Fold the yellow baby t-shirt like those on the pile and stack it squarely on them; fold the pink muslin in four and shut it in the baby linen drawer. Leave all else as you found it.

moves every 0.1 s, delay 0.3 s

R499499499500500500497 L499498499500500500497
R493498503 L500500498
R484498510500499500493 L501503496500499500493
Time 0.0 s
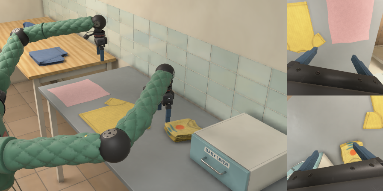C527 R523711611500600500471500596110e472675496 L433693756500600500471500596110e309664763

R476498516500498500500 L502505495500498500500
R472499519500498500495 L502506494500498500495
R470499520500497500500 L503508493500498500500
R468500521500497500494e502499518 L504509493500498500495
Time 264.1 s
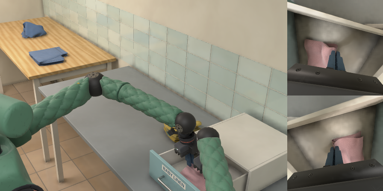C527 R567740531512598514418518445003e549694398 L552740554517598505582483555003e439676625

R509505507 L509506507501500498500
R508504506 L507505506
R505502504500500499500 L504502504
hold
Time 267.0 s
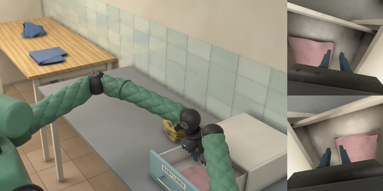C527 R576735537521596520420529447028e549693401 L561735560526596511580472554028e440673623

R496488499 L498488500500500500503
R496485498 L497485500
R496485498500500500497 L496485500500500501504
R496485498 L496484500
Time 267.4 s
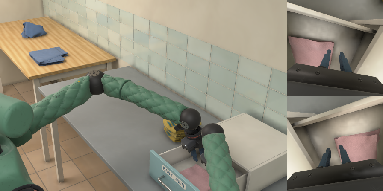C527 R576734537521596520420528447028e549692401 L561734560526596511580472554028e440673623

R494485498 L497483499499500500500
R493484497500500499500 L495483499
R493483497 L494483499500500500503
R492483497 L493483499500500501500e502495496
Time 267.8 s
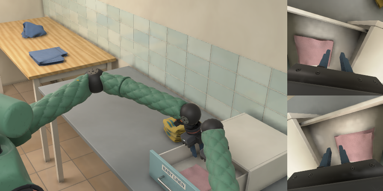C527 R575729536520596520420528447025e549691400 L560728560525596511580473554032e440671623

R491483496500500500497 L493483499e501495497
R490484496 L492482499499500501500e500496498
R489485496500500499500 L491483499499500501504
R489487496 L490484499
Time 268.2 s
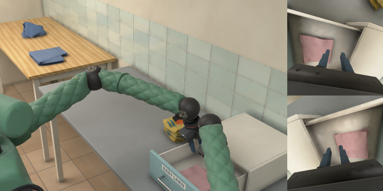C527 R572722535521596521421529447022e549689399 L558722559524596511580474554035e438667623

R488487495500500499496e499495498 L490484499500500500503
R487489495 L489485500499500501500
R485490494500500499497 L488486501499500502503
R483492493 L485488503498500502500
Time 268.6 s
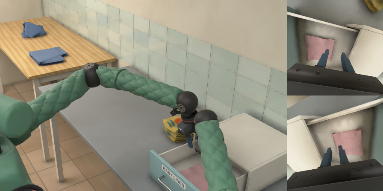C527 R568717533522595521421530447018e548687398 L555715559523597510580475554042e436664624

R482491493500500499497 L483488505498500502504
R479491493500500499500 L480488509498500502500
R476492492500500498497 L477487511498500503503
R474493490 L474488514498500503500e485499512
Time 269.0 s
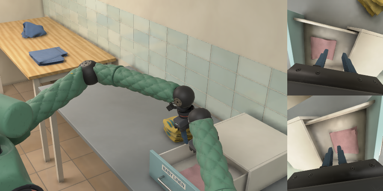C527 R562714530523595521421531447012e547684395 L550710560521597508581478555049e433662625

R474494490500501499500 L472489515498500503503
R474494491500501499500e498496495 L471490517499500503500
R474495491500500499492 L470491519499500503504
R474495491500500499500 L469491520498500503500
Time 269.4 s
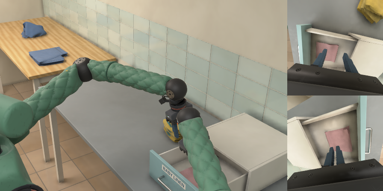C527 R553711526526594521422533447008e546684392 L540706565518598505582483555055e426660631

R475497492500500499500 L469493519498500503500
R476498492500500499500 L468494520498500503500e477504516
R477499492500500499500 L467495521498500503504e475504516
R476501492 L463494525498500503500e469505518
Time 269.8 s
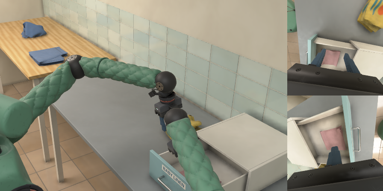C527 R542709522528594521422535448000e544682389 L528702572513599503582487555059e416660638

R475503493499500499500 L459495529e466508519
R475506494 L457495532499500503500e462509520
R476508494 L456496533498500503504e460511520
R478510493500501500500 L458497531498500503500e462510517
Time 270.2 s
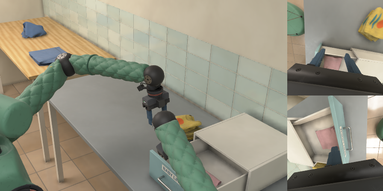C527 R533710519529593521423536448000e544681387 L514701582510600500583492556063e403661646

R480510493 L461497529498500503500e464509514
R483511495 L467497525
R487512496500500499500 L474497520499500502503
R491512498 L483497513499500502500
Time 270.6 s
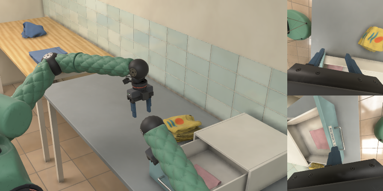C527 R523714516530593521423536448000e543682386 L496700595507600498583496556067e384663654

R495512499 L491498507499500502500
R497512499 L495499503
R498512499 L497499501
R498513499 L497498500
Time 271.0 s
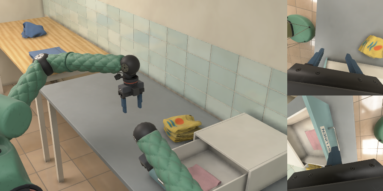C527 R519720515531593521423537448000e544684386 L487699602504600496583499556070e373666658

R498513500
R498513500e501504503 L498499500
R498514500
R498513499 L498499500
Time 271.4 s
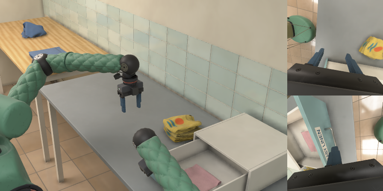C527 R518726514531593521423537448000e544686385 L486699603503600496583500556070e371666658

R498513499
R499514500 L498498500
R499514500
R499513500
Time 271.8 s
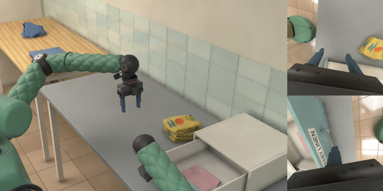C527 R518732514531593521423537448000e544688385 L485699603503600496583500556070e371666658

R498511500
R498510500
R499509500
R499505500
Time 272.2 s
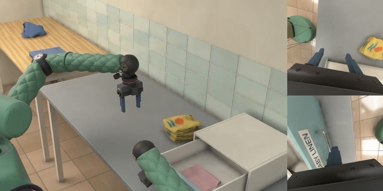C527 R518738514531593521423537448000e544691385 L485699603503600496583500556070e371666658

R499501500
hold
hold
R501499501
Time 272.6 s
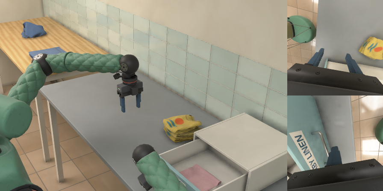C527 R518742514531593521423537448000e545693385 L485699603503600496583500556070e371666658

R503500503
R505500504
R506500505
R508500506
R510499507
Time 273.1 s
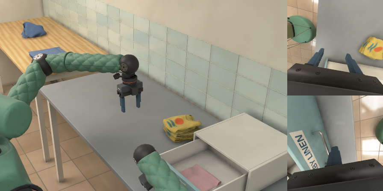C527 R519742515531593521423537448000e545694385 L485699603503600496583500556070e371666658

R512498509e503499508
R514498510500500499500e503498510
R516498511
R516498512
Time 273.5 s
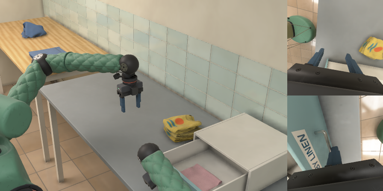C527 R523743518530593521423537448000e545694387 L485699603503600496583500556070e371666658

R518498513
R519498513
R519498513
R519498513
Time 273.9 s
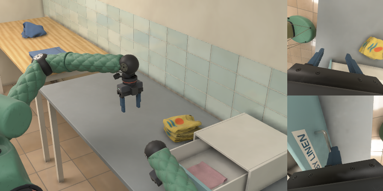C527 R530743522531593520423537448000e546694389 L485699603503600496583500556070e371666658

R520498514
R521498514e504500513
R520498514e504499513
R520498514e504500514
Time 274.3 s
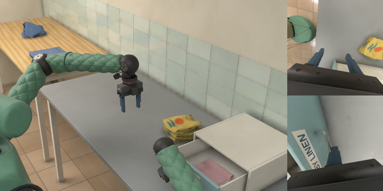C527 R538743528531593520423537448000e547694393 L485699603503600496583500556070e371666658

R520498514
R519498513
R519498513
R519498513
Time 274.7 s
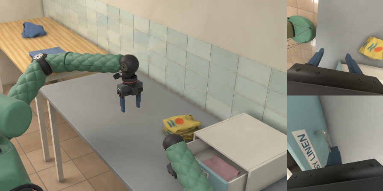C527 R547743534531593521423537448000e549694397 L485699603503600496583500556070e371666658

R517498512
R517498511
R516498511
R514498510e503500514
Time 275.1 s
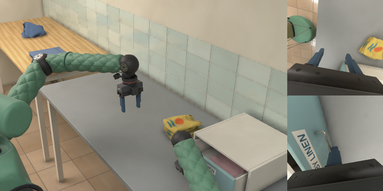C527 R555743539531593520423537448000e550694402 L485699603503600496583500556070e371666658

R513498509e502497513 L499499500
R512498508e502500512 Le505502499
R510498507
R508497506
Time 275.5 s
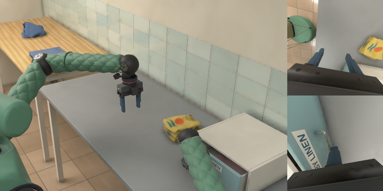C527 R562743544531593520423537448000e551694406 L485699603503600496583500556070e371666658

R506497504
R504497503
R502497502
hold
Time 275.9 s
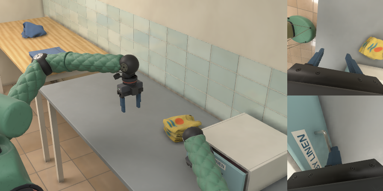C527 R566743546531593520423537448000e551694409 L485699603503600496583500556070e371666658

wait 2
R501497501
hold
R502497502
R502497502
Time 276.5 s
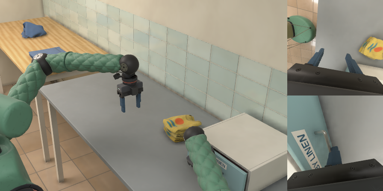C527 R567743547531593520423537448000e551694409 L485699603503600496583500556070e371666658

R502497502
R501497502
R502497502
hold
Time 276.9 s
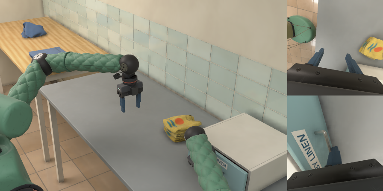C527 R568743548531593520423537448000e551694410 L485699603503600496583500556070e371666658

R501497501
R502497502
R502497502
R502497502
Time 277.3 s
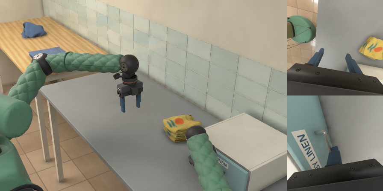C527 R569743548531593520423537448000e551694411 L485699603503600496583500556070e371666658

R502497502
R502497502
R502497502
R502497502
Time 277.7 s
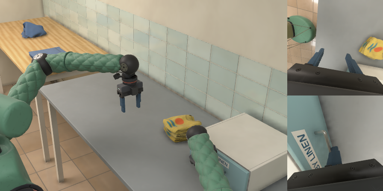C527 R570743549531593520423537448000e552694411 L485699603503600496583500556070e371666658

R503497502
R504497503
R499498500
hold
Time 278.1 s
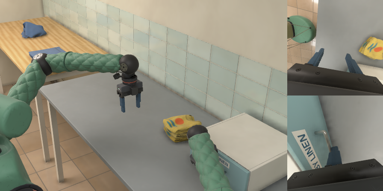C527 R570743550531593520423537448000e552694412 L485699603503600496583500556070e371666658

hold
R500498500
R500498500500500500500
hold
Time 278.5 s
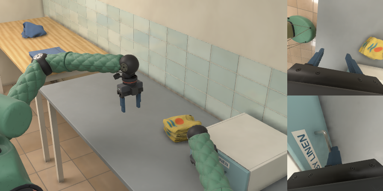C527 R570743549531593520423537448000e552694412 L485699604503600496583500556070e371666658

R497497499 L499499500500500500503
R492496495501500499500
R486494491 L499498499500500500507
R482493487
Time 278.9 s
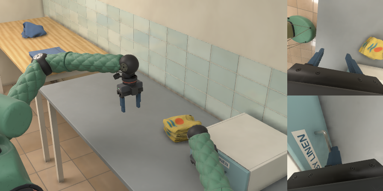C527 R570743549530593520423536448000e552694412 L485699604503600496583500556070e371666658

R481490485500500500510 L498498499500500500505
R481488482500500501509
R482482479499500504526e497495488 L499499500500500500505
R483473474498500507500e496491485
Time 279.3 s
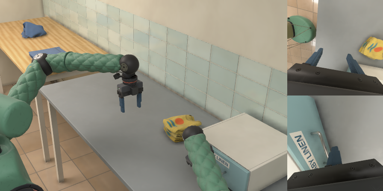C527 R565741545531593521423538448000e551694408 L485699603503600496583500556082e371666658

R484465471497499508540e495489484 L499498499500500500506
R485459467497499509528e493487479
R487458467496499509525 L499499500500500499506
R490459468496500509500
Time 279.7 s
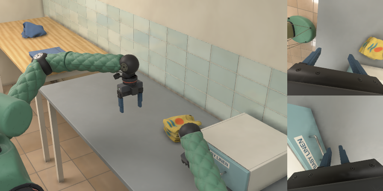C527 R558732536525595519421532448035e549691401 L485699603503600496583500556093e371665658

R492463468495500509516 L499499501500500500504
R493466469495500509500 L499499500
R495468471495500508513 L499499500500500500504
R496471473495500507500
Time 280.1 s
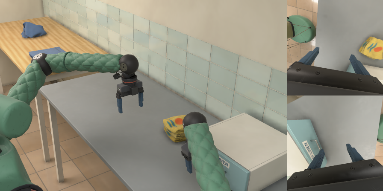C527 R553716522513598515418519446081e546686391 L485699603504600496583499556103e370666658

R497474476495500506510e497492495 L498499500500500500503
R498478480496500506500e498494497
R499484486497500504500e499495500
R499492493e501499503
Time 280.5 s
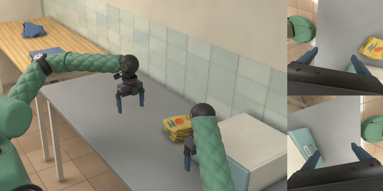C527 R552704510502600508417506445109e543683385 L485699603503600496583500556110e371666658

L499498500
hold
hold
hold
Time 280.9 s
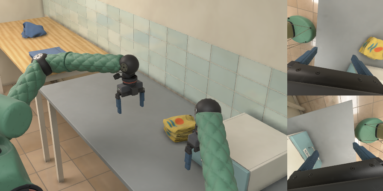C527 R552699505497600505417501445110e542681382 L485699603503600496583500556110e371666658

hold
hold
hold
hold
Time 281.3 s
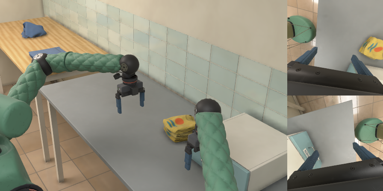C527 R552699505498600505417500445110e542681382 L485699603503600496583500556110e371666658

hold
hold
hold
hold
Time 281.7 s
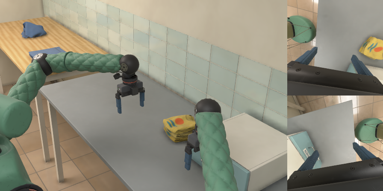C527 R552699505498600505417500445110e542681382 L485699603503600496583500556110e371666658

done
